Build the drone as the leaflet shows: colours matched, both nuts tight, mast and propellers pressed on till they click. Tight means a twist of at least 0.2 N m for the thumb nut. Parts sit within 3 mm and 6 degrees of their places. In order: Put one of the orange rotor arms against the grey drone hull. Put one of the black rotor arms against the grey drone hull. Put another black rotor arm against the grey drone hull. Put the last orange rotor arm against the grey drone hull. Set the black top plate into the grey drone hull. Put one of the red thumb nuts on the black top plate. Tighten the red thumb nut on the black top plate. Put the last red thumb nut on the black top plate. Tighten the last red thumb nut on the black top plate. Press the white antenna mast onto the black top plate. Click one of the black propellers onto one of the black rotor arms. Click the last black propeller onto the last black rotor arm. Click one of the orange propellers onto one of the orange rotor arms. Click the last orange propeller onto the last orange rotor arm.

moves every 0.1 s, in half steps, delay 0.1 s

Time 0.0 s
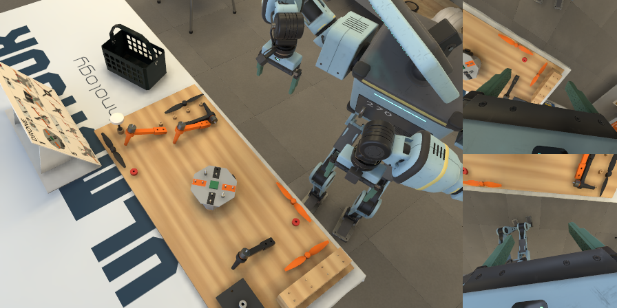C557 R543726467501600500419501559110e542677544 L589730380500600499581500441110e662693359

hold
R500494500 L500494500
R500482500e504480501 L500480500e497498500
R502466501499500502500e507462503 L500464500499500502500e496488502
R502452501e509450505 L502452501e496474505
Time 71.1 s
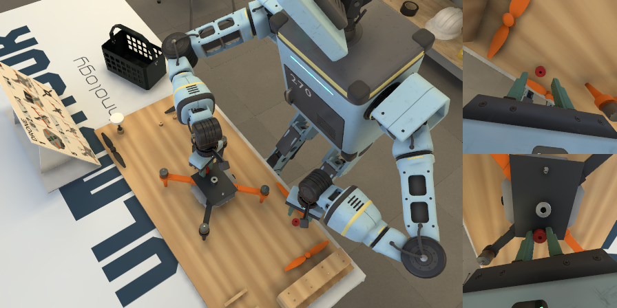C557 R493780415500600500435500424025e469720488 L568787380500600500412500548048e626723330

R500502503500612500500
R500502503500610500500
R500502503500610500500
R500502503500610500500
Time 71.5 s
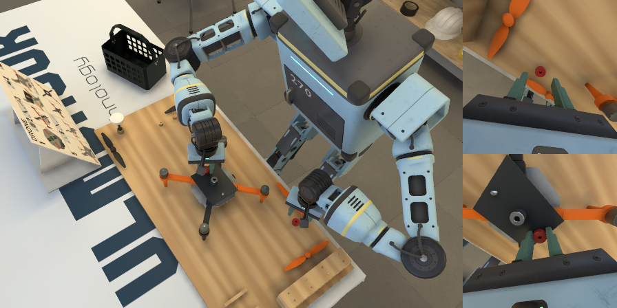C557 R493780415500600500400500499025e470725489 L568787380500600500412500548048e626724330

R500502503501610498500e510522503
R499502502501610498500
R499502502500610500500
R499502502500610500500
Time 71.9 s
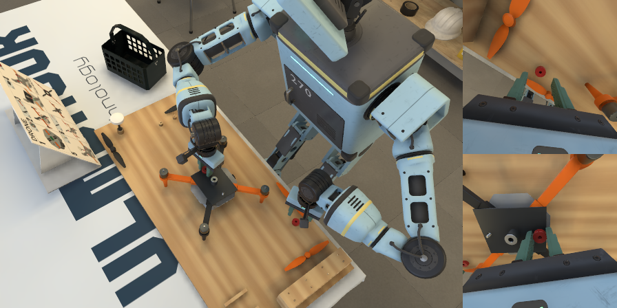C557 R493780415500600500432500574025e473730489 L568787380500600500412500548048e626723330

R499502502500610500500
R499502502500610500500e516526503
R499504502500610500500
R497504503500610500500
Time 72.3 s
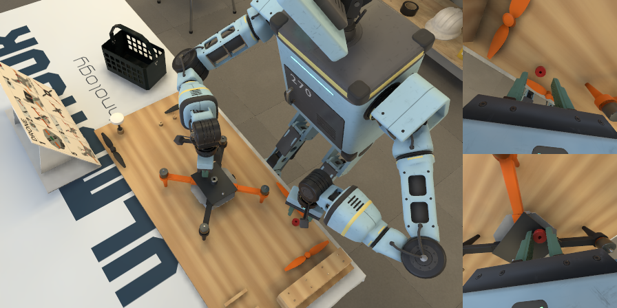C557 R493780415500600500509500600025e477736490 L568787380500600500412500548048e626723330

R497504503500610500500
R497504503500602500500e522528498
R497504503502588501500
R497504503502556501500
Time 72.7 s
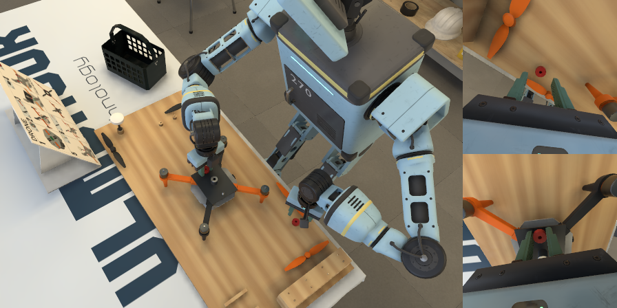C557 R493780415500600500579500562025e482743489 L568787380500600500412500548048e626723330

R499504502500522500500
hold
hold
R500500500
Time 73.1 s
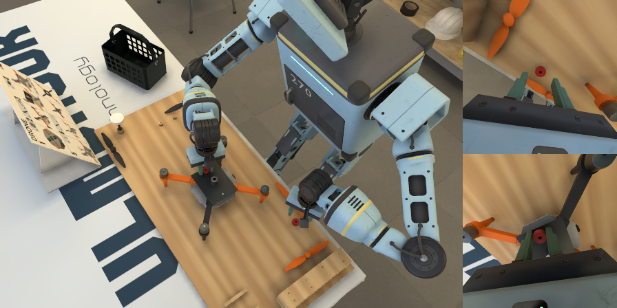C557 R493780415500600500592500540025e484745489 L568787381500600500412500548048e626723330

hold
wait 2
R499502502500464500510
R499504502500426500508
R499504502500404500500e472466506
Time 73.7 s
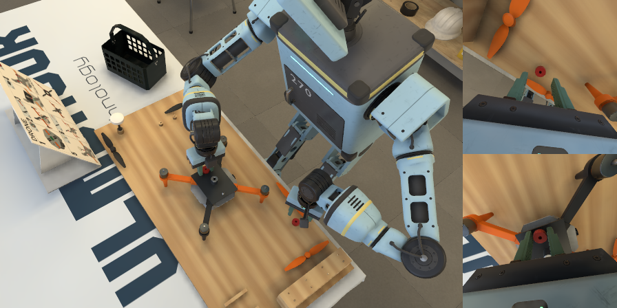C557 R493780415500600500583500556035e483744489 L568787381500600500412500548048e626723330

R499504502502394501500e459446506
R499504502500390500500
R496504502500388500500
R499502502500388500500e479468501
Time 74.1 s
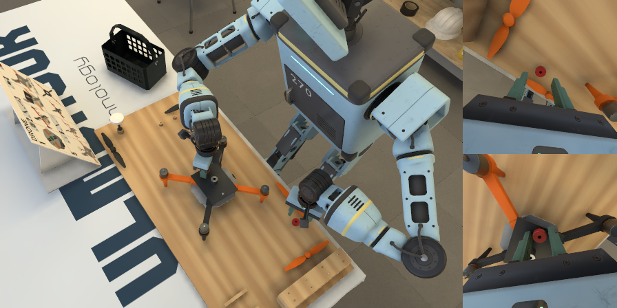C557 R493780415500600500517500599033e476735490 L568787380500600500412500548048e626723330

R500502500500388500500
R499502502500388500500
R500504500501388498500
R500502500500388500500e488472496
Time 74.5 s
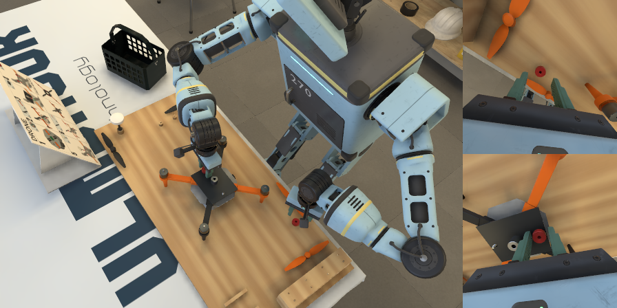C557 R493780415500600500437500577033e472729490 L568787381500600500412500548048e626724330

R503502500500388500500
R504502501500388500500
R503502500500388500500
R500504500500388500500e490474497
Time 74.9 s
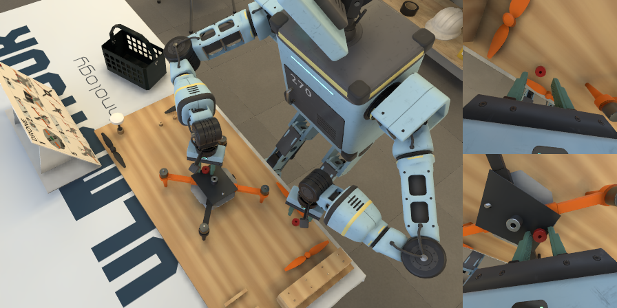C557 R493780415500600501400500503033e470723489 L568787381500600500412500548048e626723330

R498502499500388500500
R498502499500388500500
R501502498500388500500
R500502500500388500500
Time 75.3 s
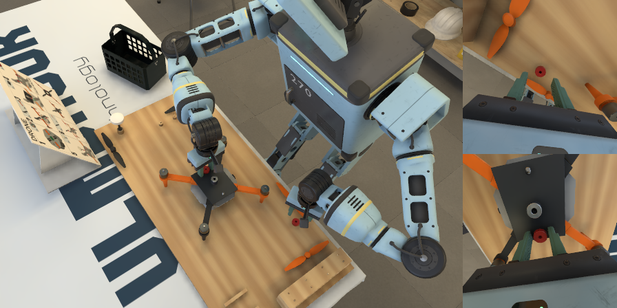C557 R493780415500600500432500427033e468718488 L568787381500600500412500548048e626723330

R500502500500388500500e494478495
R500502500498388499500
R500502500500388500500
R497502500500388500500
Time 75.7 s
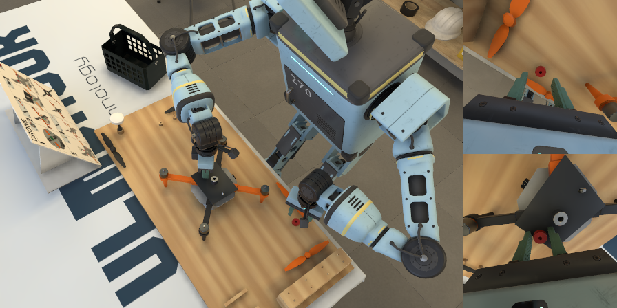C557 R493780415500600500511500401033e467714487 L568787381500600500412500548048e626724330

R500502500500388500500e497478495
R502502501500390500500
R503502500500390500500
R503502500500400500500
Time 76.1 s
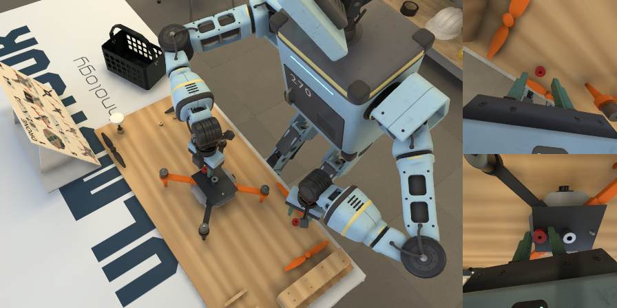C557 R493780415500600500575500434033e466710486 L568787380500600500412500548048e626723330

R500502500500422500483
R500502500500486500500
R498502499500552500500e500504500
R501502498500590500500
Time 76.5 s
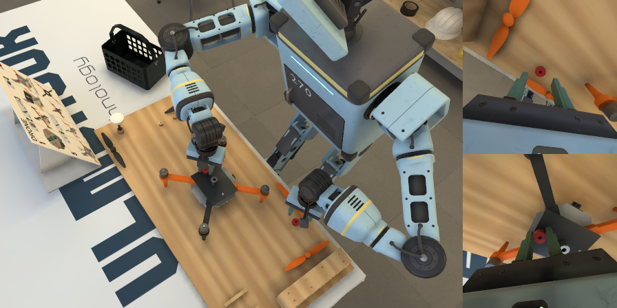C557 R493780415500600501596501471025e466708486 L568787381500600500412500548048e626723330

R501502498500606500500
R501502498500614500500
R500504500500610500500e503514503
R500504500500582500500
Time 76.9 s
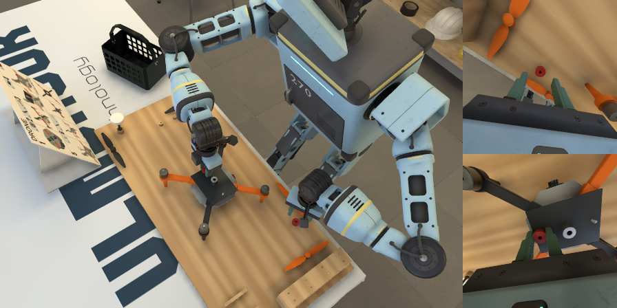C557 R493780415500600501547501412025e466711486 L568787381500600500412500548048e626724330

R500504500500554500500
R500504500500542500500
R500504500500540500500
R500504500500540500500
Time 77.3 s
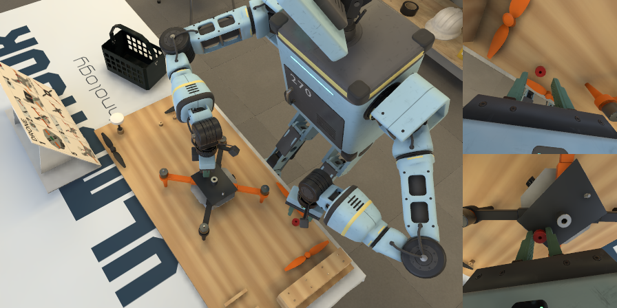C557 R493780415500600500508500400025e467713487 L568787381500600500412500548048e626724330

R499504502500544500500
R499504502500570500500
R499504502500594500500
R499504502500580500500
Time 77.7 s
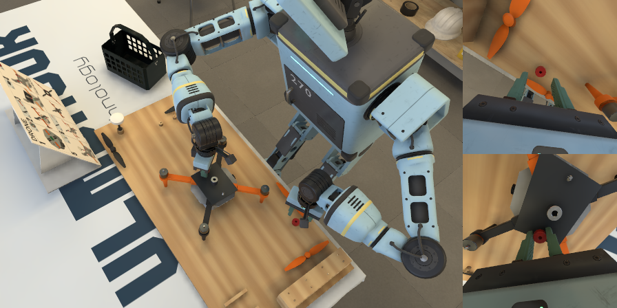C557 R493780415500600500465500406025e467715487 L568787380500600500412500548048e626724330

R499504502500556500500e502506501
R499504502500542500500
R499504502500540500500
R499504502500540500500
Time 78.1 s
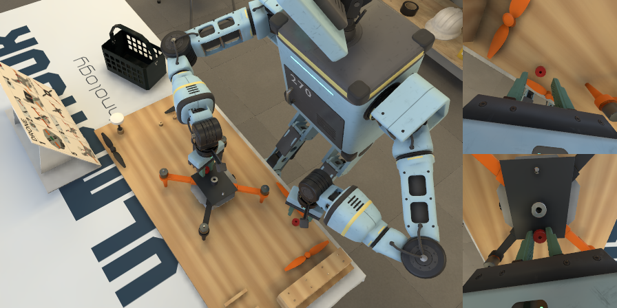C557 R493780415500600500430500428025e468717488 L568787380500600500412500548048e626724330

R500504503500540500500
R500504503500540500500
R500504503500540500500
R500504503500540500500
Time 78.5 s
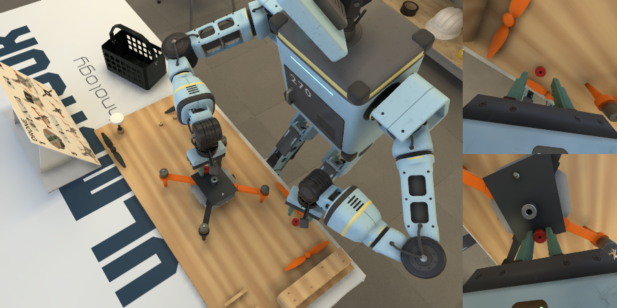C557 R493780415500600500415500448025e468719488 L568787380500600500412500548048e626724330

R500504503500538500500
R500504503500538500500
R500504503500546500500
R500504503500572500500e505512504
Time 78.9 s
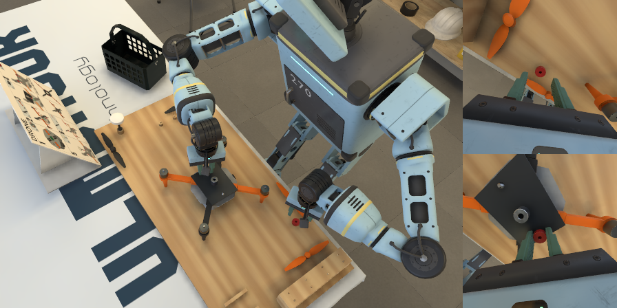C557 R493780415500600500403500477025e469721488 L568787380500600500412500548048e626724330

R500504503500594500500
R500504503500580500500
R500504503500554500500
R500504503500542500500
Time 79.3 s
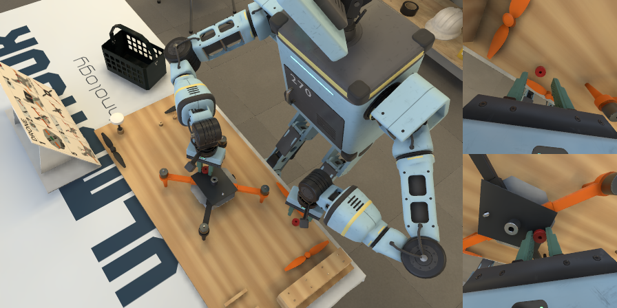C557 R493780415500600500405500533025e470724489 L568787380500600500412500548048e626723330

R500504503500540500500
R500504503500540500500
R500504503500544500500
R500504503500572500500e506512502
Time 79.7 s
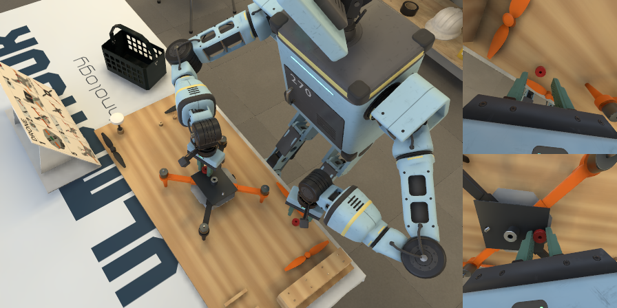C557 R493780415500600500419500558024e471726489 L568787380500600500412500548048e626723330

R500504503500594500500
R500504503500580500500
R500504503500554500500
R500504503500542500500
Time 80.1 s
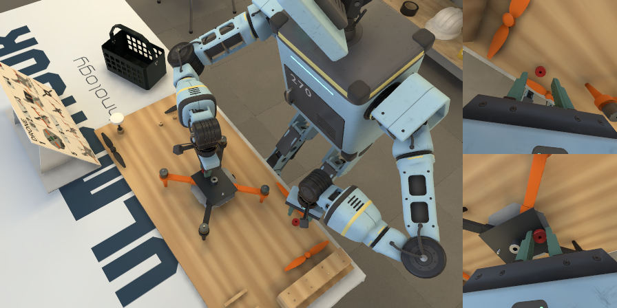C557 R493780415500600500462500593025e473729489 L568787380500600500412500548048e626723330

R500504503500540500500
R500504503500540500500
R500504503500544500500
R500504503500570500500e509516502
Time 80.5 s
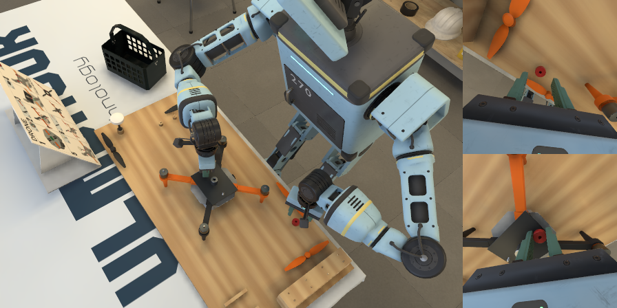C557 R493780415500600500490500600025e474732490 L568787380500600500412500548048e626723330

R500504503500594500500
R500504503500580500500
R499504502500554500500
R499504502500542500500
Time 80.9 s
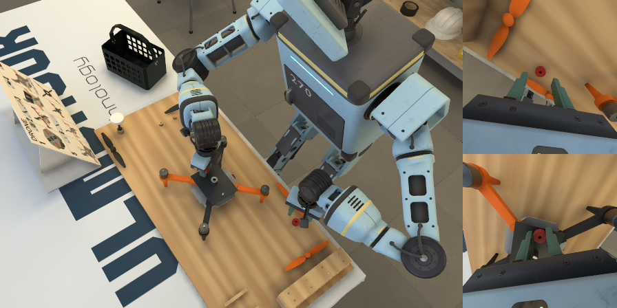C557 R493780415500600501545500590025e476736490 L568787380500600500412500548048e626723330

R499504502500540500500
R499506502500540500500
R499506502500542500500e506508502
R499506502500558500500
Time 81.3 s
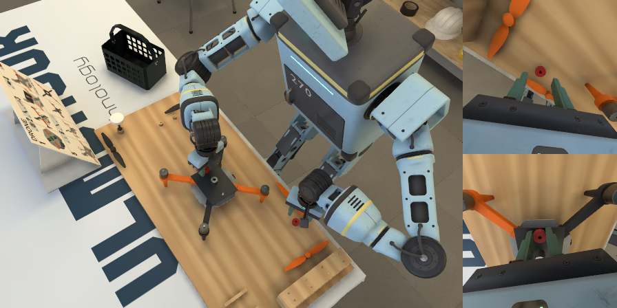C557 R493780415500600501568500573025e478739490 L568787381500600500412500548048e626723330

R499506502500572500500
R499506502500550500500
hold
hold
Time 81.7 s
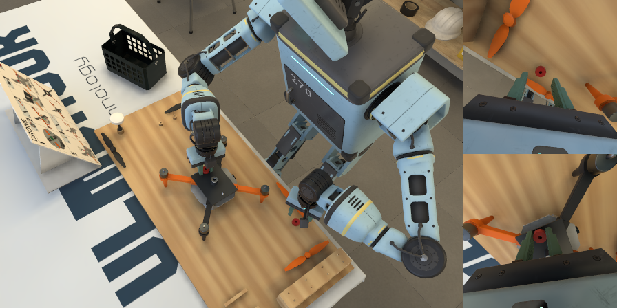C557 R493780415500600500590500543025e481742489 L568787381500600500412500548048e626723330

R500500500500500500500
hold
hold
hold
R499502502500468500510
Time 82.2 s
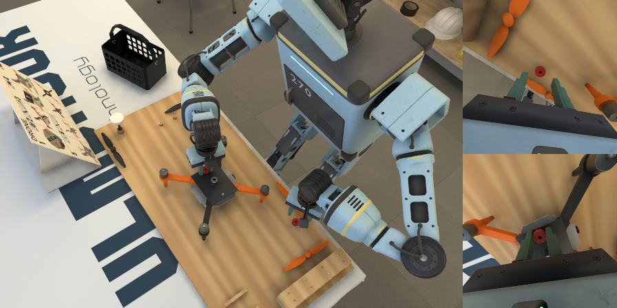C557 R493780415500600500590500543024e481742489 L568787381500600500412500548048e626723330

R499504502500432500509
R499506502500410500500
R499504502500396500500e478470502
R497504500500392500500
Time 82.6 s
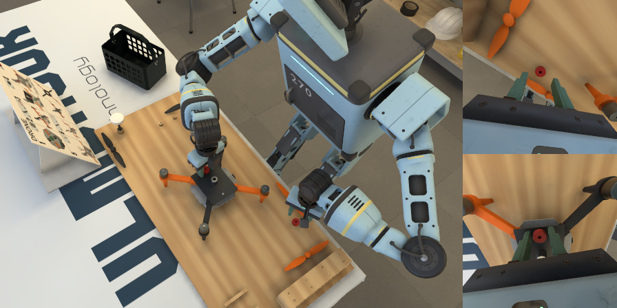C557 R493780415500600500563500578034e478739490 L568787381500600500412500548048e626723330

R497504500500390500500
R500504500500390500500e482470501
R500504500500390500500
R499504502500390500500
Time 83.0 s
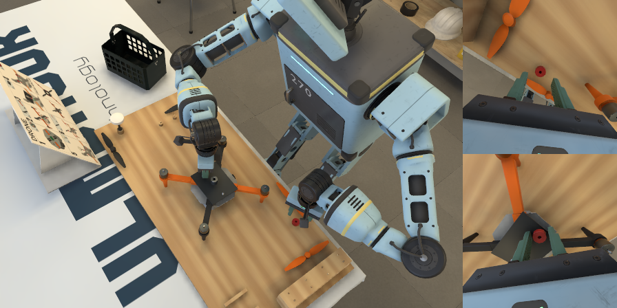C557 R493780415500600500485500599033e474732490 L568787381500600500412500548048e626723330

R499504502500390500500
R502504501500390500500e487472497
R503504503503390500500
R503504503502390501500
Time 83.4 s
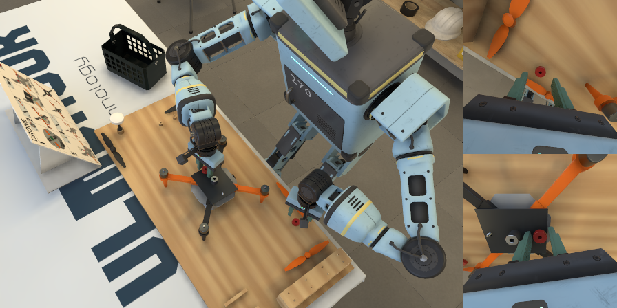C557 R493780415500600500417500555034e471726489 L568787380500600500412500548048e626723330

R500504500500390500500
R500504503501390498500
R500504503500390500500e493476497
R501504498500388500500
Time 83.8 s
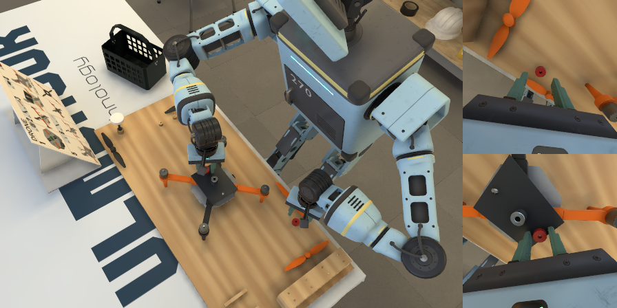C557 R493780415500600501403500475034e469721489 L568787380500600500412500548048e626723330

R503504497500388500500
R501504496500390500500
R503504497500390500500e495480493
R504504498500390497500
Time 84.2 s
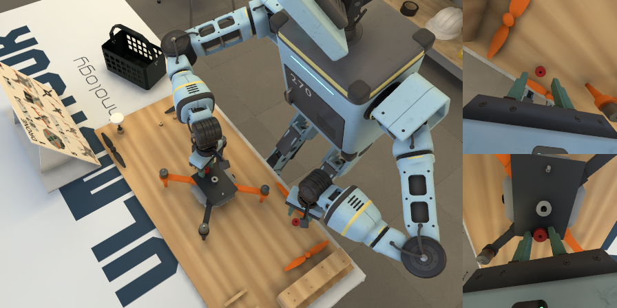C557 R493780415499600501454500411033e468716488 L568787381500600500412500548048e626723330

R501504498501390498500
R500504500500390500500
R504504501498390499500e497482495
R506504502501400498500
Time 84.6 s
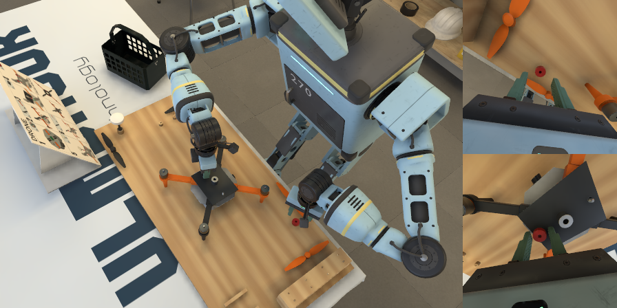C557 R492780415499600500534501406034e467712487 L568787381500600500412500548048e626723330

R505504504501424498482
R503504503500486500500
R503504503502550501500
R503504503501588498500
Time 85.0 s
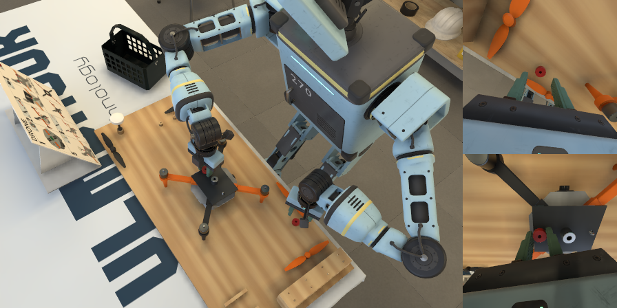C557 R493780415500600500574500432025e466710486 L568787381500600500412500548048e626723330

R503504503501606498500e503516503
R503504503501610498500
R504504501500610500500
R504504501500612500500
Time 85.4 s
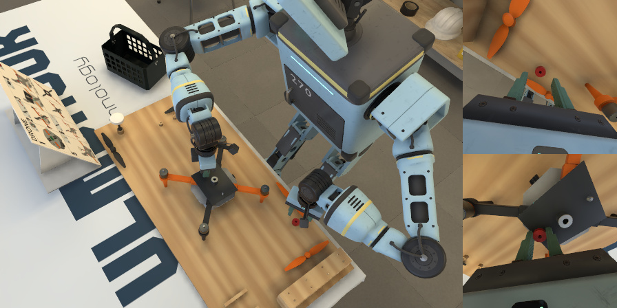C557 R493780415500600500510500401025e467713487 L568787381500600500412500548048e626723330

R503504500501612498500e506520502
R503504500501612498500
R503506500500612500500
R503506500500612500500
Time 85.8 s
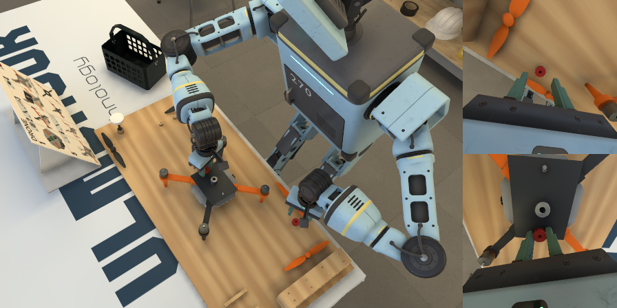C557 R493780415500600501433500426025e468717488 L568787381500600500412500548048e626723330

R503506500500612500500e507522503
R500506500500612500500
R500506500500612500500
R500506500500612500500
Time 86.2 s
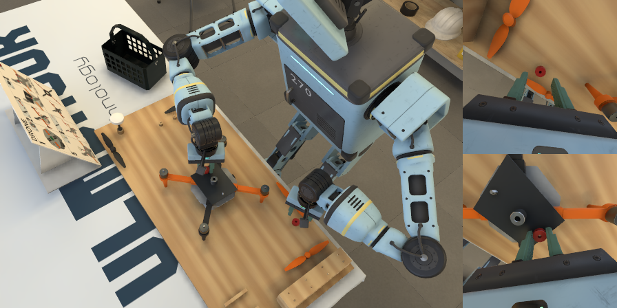C557 R493780415500600501400500499025e469722489 L568787381500600500412500548048e626723330

R500506500500612500500
R498506499500612500500e510524503
R497506500500614500500
R497506500500614500500
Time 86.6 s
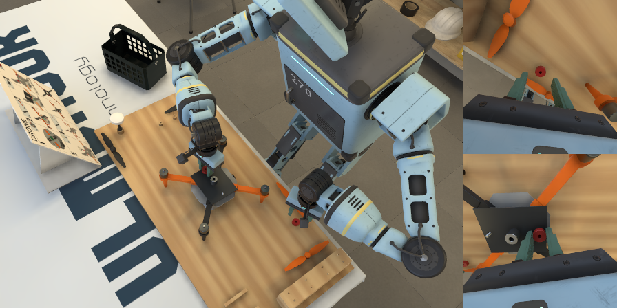C557 R493780415500600501432500573025e472727489 L568787381500600500412500548048e626723330

R497506500500614500500
R496506502500612500500e516526503
R496506502500608500500
R500500500500486500500
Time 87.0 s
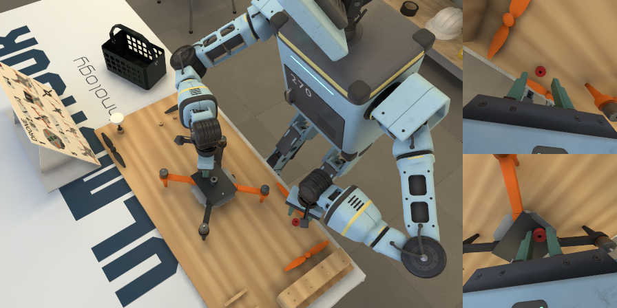C557 R494780415500600500508500600025e475733490 L568787380500600500412500548048e626723330

hold
hold
hold
hold
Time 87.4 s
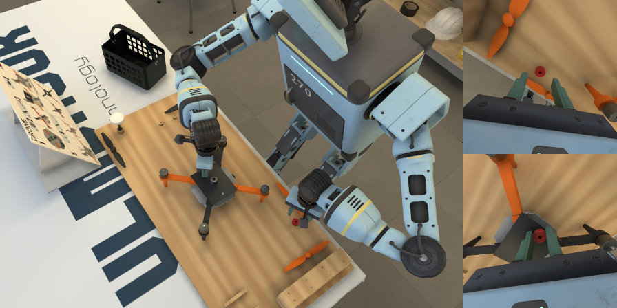C557 R493780415500600500502500600025e475733490 L568787381500600500412500548048e626723330

R503500500500514500500
R503500500500528500500
R502500501500536500500
R500500500500538500500
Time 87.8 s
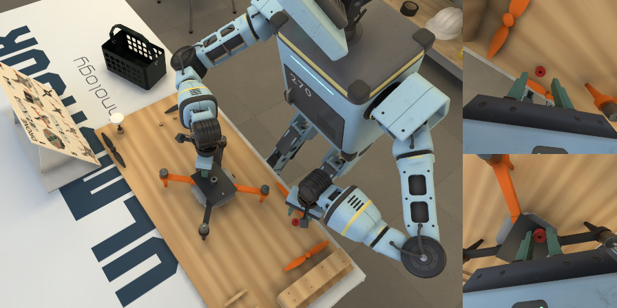C557 R493780415500600500508500600025e475734490 L568787381500600500412500548048e626723330

R500500500500536500500
R497500500500534500500
R499500502500522500500
hold
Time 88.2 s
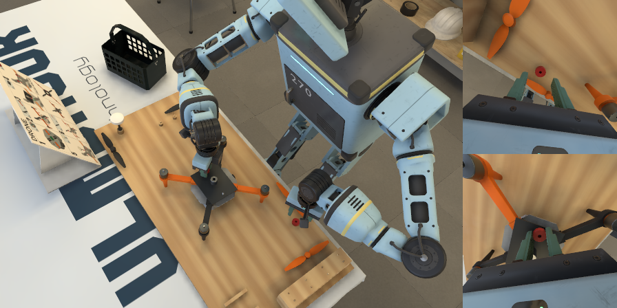C557 R494780415500600500536500593025e477736490 L568787380500600500412500548048e626723330

hold
R499500502500516500500
R499500502500528500500
R499500502500534500500e502504501
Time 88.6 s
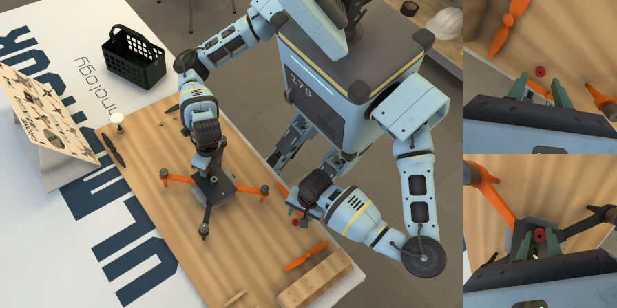C557 R494780415500600500543500590024e477737490 L568787380500600500412500548048e626723330

R499500502500538500500
R499500502500538500500
R499500502500532500500
R499500502500520500500
